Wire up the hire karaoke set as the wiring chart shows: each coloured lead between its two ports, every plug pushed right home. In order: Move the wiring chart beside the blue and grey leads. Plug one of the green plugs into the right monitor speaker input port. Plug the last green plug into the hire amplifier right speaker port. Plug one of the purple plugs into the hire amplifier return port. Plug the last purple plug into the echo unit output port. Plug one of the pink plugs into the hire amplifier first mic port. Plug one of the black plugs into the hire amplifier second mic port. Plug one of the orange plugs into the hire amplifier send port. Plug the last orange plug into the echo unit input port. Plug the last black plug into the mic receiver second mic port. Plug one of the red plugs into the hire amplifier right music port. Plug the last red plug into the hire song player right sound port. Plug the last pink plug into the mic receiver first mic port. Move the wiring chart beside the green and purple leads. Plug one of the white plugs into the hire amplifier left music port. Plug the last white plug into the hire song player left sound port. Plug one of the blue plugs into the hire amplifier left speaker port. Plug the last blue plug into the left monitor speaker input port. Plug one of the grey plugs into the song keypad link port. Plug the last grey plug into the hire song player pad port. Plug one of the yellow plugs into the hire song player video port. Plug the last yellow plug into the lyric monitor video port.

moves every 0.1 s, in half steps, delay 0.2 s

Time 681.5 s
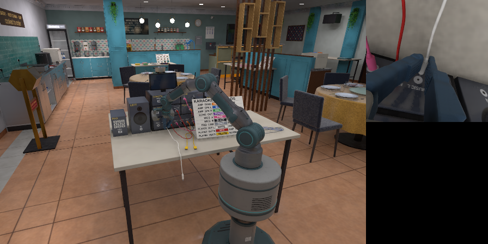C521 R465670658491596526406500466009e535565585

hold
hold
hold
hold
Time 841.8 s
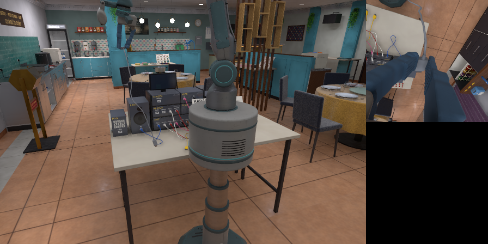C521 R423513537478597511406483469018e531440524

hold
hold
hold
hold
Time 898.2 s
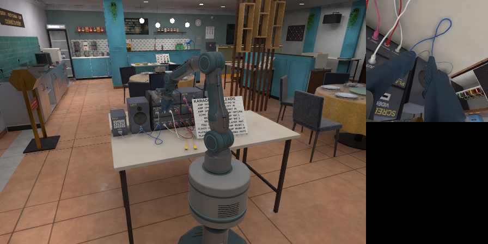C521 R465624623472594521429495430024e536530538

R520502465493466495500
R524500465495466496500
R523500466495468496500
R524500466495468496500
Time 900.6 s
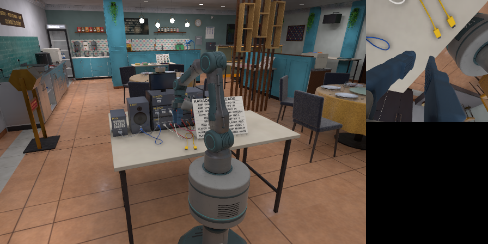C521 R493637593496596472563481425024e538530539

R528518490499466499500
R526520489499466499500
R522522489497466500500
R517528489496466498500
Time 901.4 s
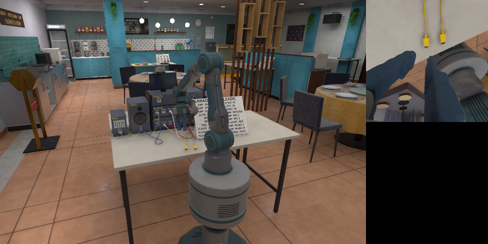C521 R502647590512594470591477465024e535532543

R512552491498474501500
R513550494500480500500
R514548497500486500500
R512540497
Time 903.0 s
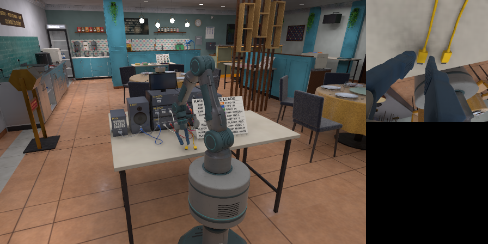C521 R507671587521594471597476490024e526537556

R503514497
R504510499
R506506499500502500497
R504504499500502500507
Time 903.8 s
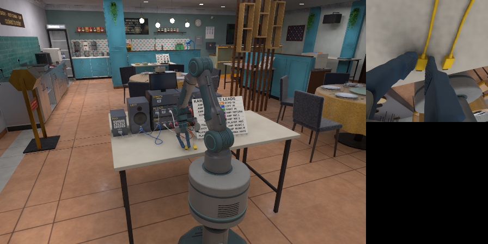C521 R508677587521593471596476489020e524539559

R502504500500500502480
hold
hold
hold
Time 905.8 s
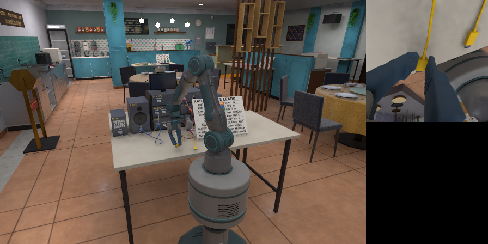C521 R491668577513594470592477467018e524535550

R446480471499524503500
R449476475499526503500
R451474475499526503500
R453472475500526503500
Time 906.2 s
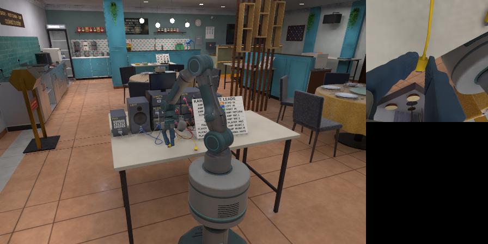C521 R480665571508595469585477453018e522535546

R454474476501524502500
R453474478501524501500
R452472477500526503500
R454470477500526503500
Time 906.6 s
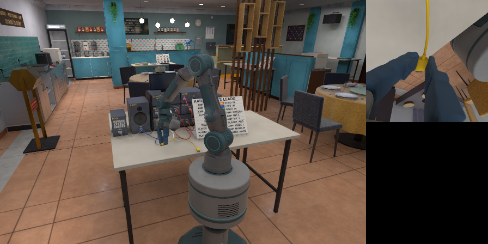C521 R469659566501595468575478438018e523534542

R454468477499526502500
R453468482499526502500
R453464487499526502500
R456462492499526502500
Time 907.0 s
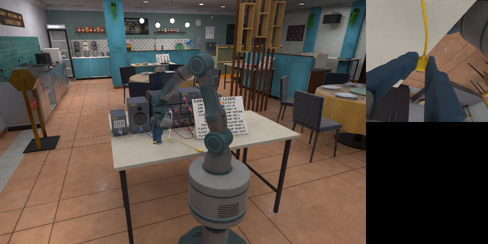C521 R459654561495595469562479424018e523533539

R457460499501526503500
R458458504501526503500
R459456504500528500500
R461456502500528500500
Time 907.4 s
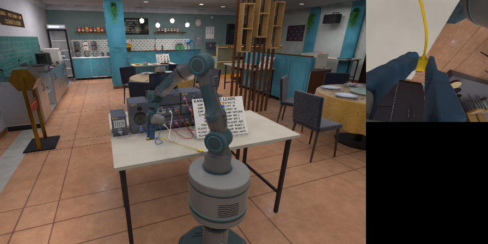C521 R449646560489595471546479414018e524533537

R462458501499526502500
R463460501500526502500
R465462501500524500500
R467466501500522500500
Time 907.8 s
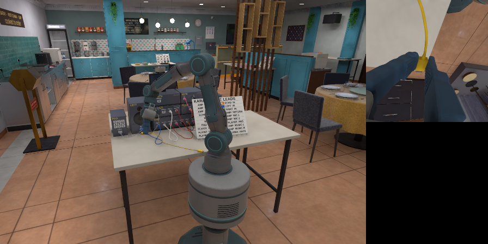C521 R440638561483595474528479406018e524532536

R474472499500516502500
R484478499500510502500
R492486498500506502500
hold
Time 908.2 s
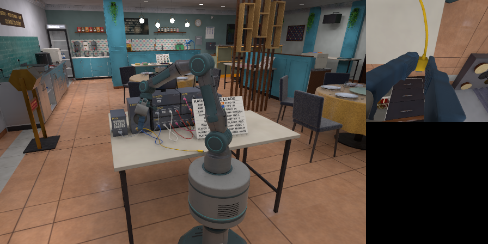C521 R433631561479595477513479403018e523532535

R502498498
hold
hold
hold
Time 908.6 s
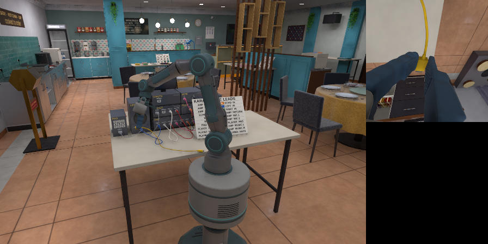C521 R432630561478595477511479403018e524532535

hold
hold
hold
hold
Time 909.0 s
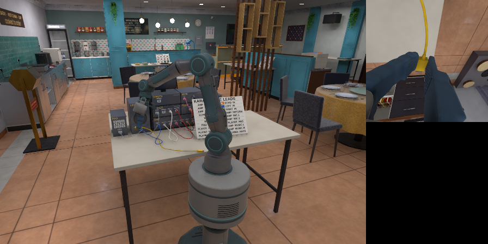C521 R432630561478595477511479403018e524532535

R504496500
R508492508500508498500
R514484520500516498500
R522478532500524498500
R528476543500530498500
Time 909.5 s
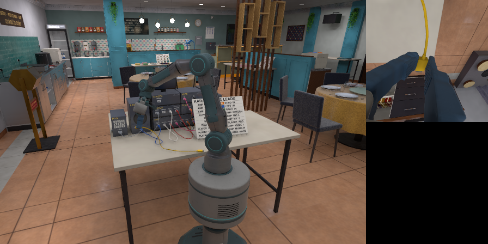C521 R432629562478595477509479403018e524532535

R532478545502534498500
R533480546502534498500
R534478544502534498500
R534476547499534498500
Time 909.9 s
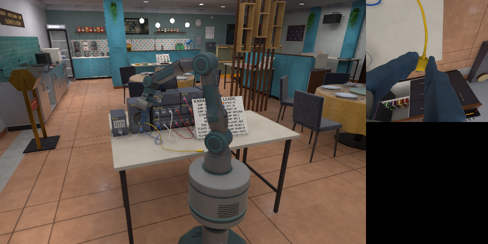C521 R437625570475595482488479403018e528531534

R533476548501534497500
R535478548501532497500
R539482548501532497500
R544486549501532497500
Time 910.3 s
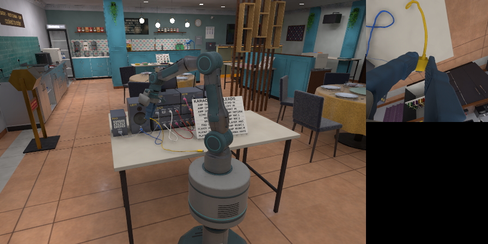C521 R444621581473595488464479409018e533530533

R546490549502532496500
R547492550502530496500
R546492550502530496500
R546494550502530496500
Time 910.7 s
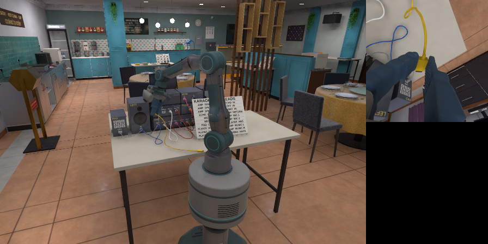C521 R452618591472596495444480420018e537530532

R541494546501528496500
R535492539501524496500
R527492530501518498500
R520496520501514498500
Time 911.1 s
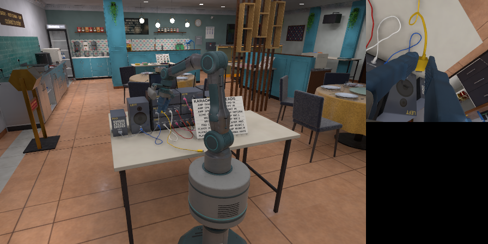C521 R461618602475597501427482434018e538530533

R512498511
hold
hold
hold
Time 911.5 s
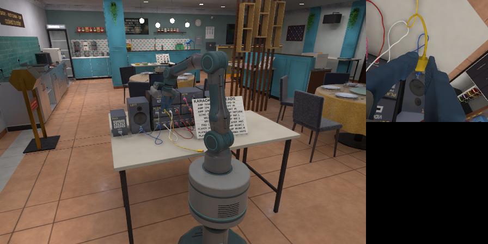C521 R465617607476597504421483442018e539530533

hold
hold
hold
hold
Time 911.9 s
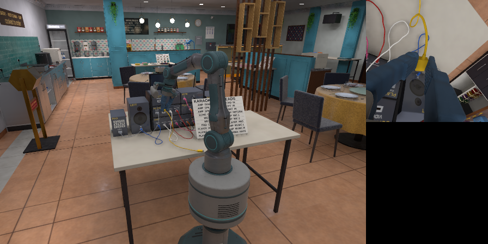C521 R465617607476597504421483441018e539530533

R502504511501504503500
R504510527501508503500
R504516543502510504500
R503520553504514505500
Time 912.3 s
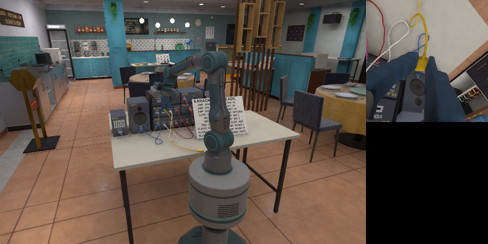C521 R465617608476597504420483442018e538530534

R503522555503516506500
R502522556503516506500
R502522555504514506500
R503524556504514506500
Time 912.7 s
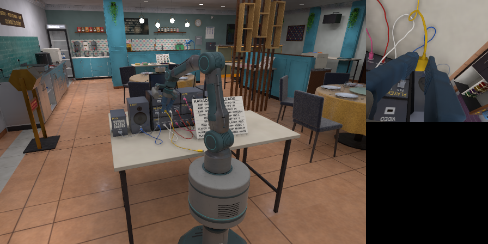C521 R465622618473596507416480450018e535531540

R502524555504514506500
R502522555504514506500
R500524553503512503500
R500528552501510503500
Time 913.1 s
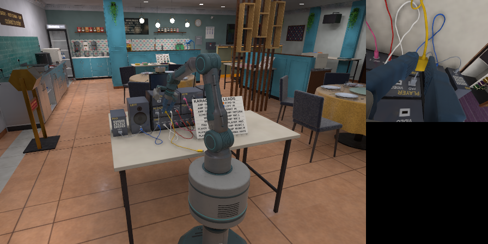C521 R465628630470595512412477458018e532533547

R498528554501508502500
R496526551501508502500
R493526550
R493526552502504500500
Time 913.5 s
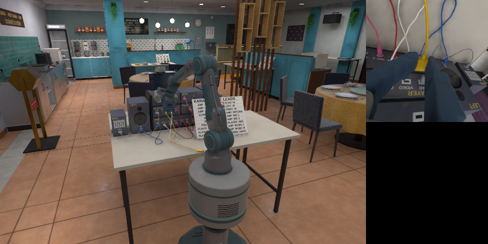C521 R465634642469594515410476465018e528536556

R492522550502504500500
R492516543
R493508531
R495502523
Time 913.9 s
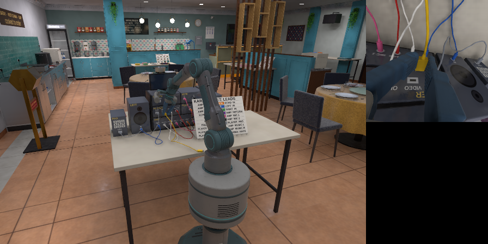C521 R463640653469594516409475468018e524541566

hold
R502496502
hold
hold
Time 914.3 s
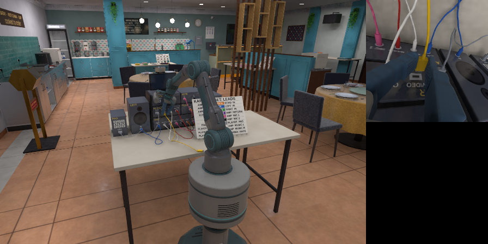C521 R461641659469594517408476468018e522544570

R503496503500502502500
R507494506
R507492508
R505490507
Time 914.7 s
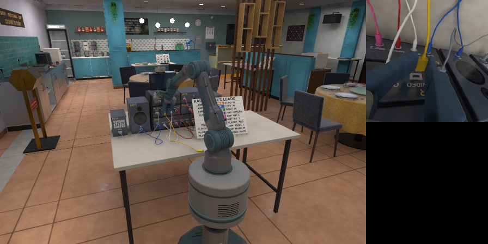C521 R462641659469593517408475469018e523544570

R503492505
R503496503
hold
hold
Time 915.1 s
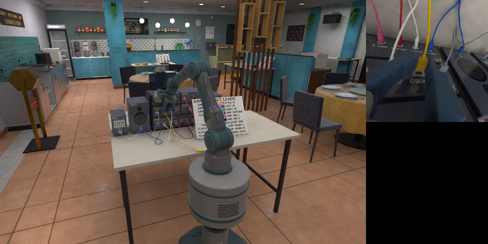C521 R462640661468593517408475469018e523544571

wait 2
R500496500
hold
R500498500
hold
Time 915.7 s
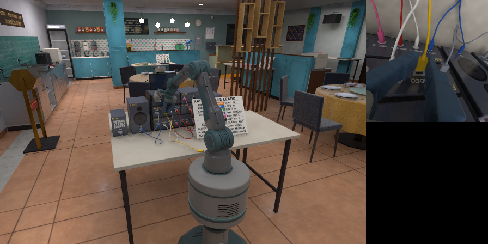C521 R462640661468593517408475469018e523544571

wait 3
R500496498
hold
R498496498
hold
hold
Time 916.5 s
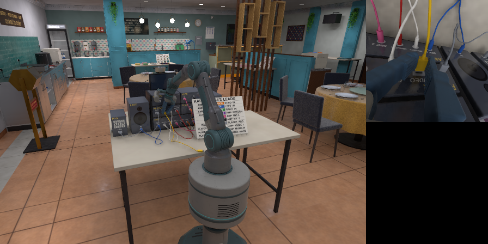C521 R462640661469593517408475469018e523545571

hold
hold
R502498502
R499498504
R499498504
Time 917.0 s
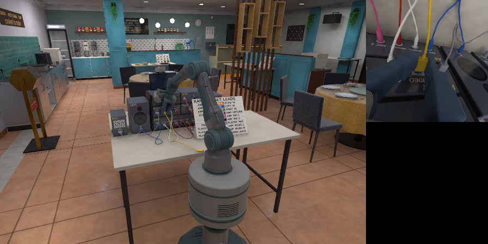C521 R462640661468593517408475469018e522545571

R499498506
hold
hold
R499498504
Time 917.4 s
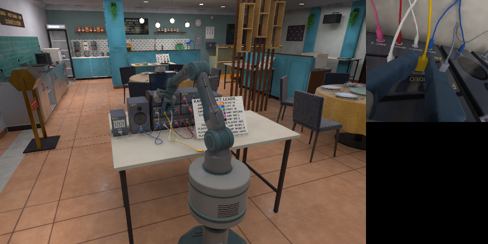C521 R461640662469594517408475469018e522545572

hold
hold
R501498506
R500498508
R500498510
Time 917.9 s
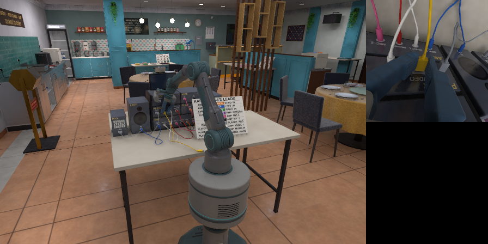C521 R461640662469594516408475469018e522546573

R497498512
R497498514
R497498512
R498498510
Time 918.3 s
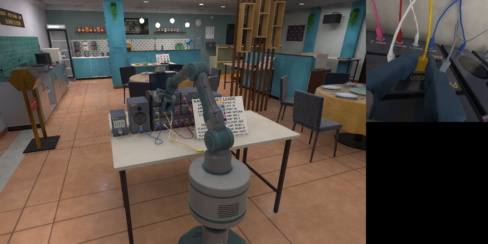C521 R461640663469594516408475469018e522546574

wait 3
R497498512
R497498514
hold
hold
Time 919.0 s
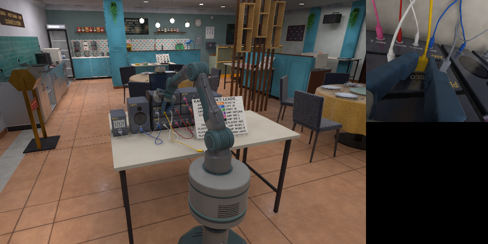C521 R461640663469594516408475469018e521547574

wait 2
R498498510
R499498504
R502498498
R503500495
hold
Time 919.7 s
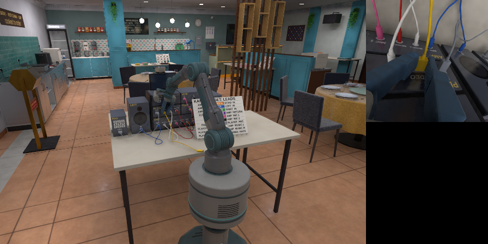C521 R461640664469594516408475469018e521547574

hold
R503498495498500500514
R503498495498500500507
hold
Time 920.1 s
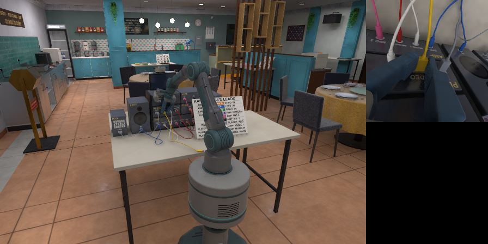C521 R461640664468593517408475469018e522546573

hold
hold
hold
R500496498
